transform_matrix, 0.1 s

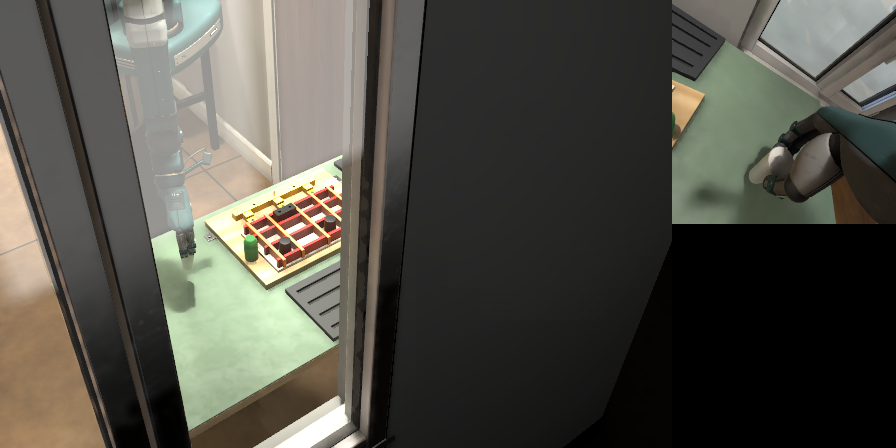R 320 -347 101, -7 7 -99, 60 -80 -10, 28, tips 15 24 124, 24 68 125, 7 67 125. Base. Camera 1104 -1374 1257, -29 69 -66, 92 39 1
matrix: 0.800 0.595 -0.075 0.320 0.600 -0.797 0.069 -0.347 -0.019 -0.100 -0.995 0.101; gripper: 0.028; thumb: 0.015 0.024 0.124; index: 0.024 0.068 0.125; middle: 0.007 0.067 0.125
base: 0.000 0.000 0.000

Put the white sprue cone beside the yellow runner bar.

matrix: 0.751 0.655 -0.081 0.328 0.660 -0.749 0.063 -0.303 -0.019 -0.101 -0.995 0.124; gripper: 0.013; thumb: 0.017 0.041 0.120; index: 0.023 0.057 0.123; middle: 0.006 0.060 0.122
